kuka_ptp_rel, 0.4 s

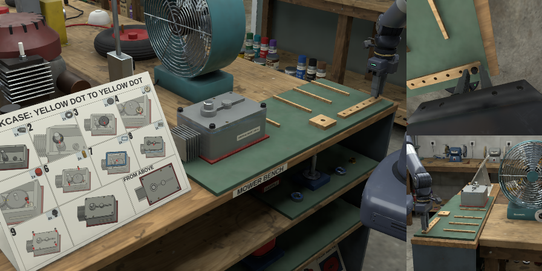R joints 59 49 76 0 56 -47, 323 -443 46, 0 0 -100, -23 -97 0, 24. Torso joints 528. Base. Camera -48 1046 653, 52 -71 -48, -81 -59 0

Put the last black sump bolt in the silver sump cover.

PTP_REL {A1 0.01, A2 -0.05, A3 0.02, A4 0.00, A5 0.07, A6 -0.01}
GRIP(0.0)
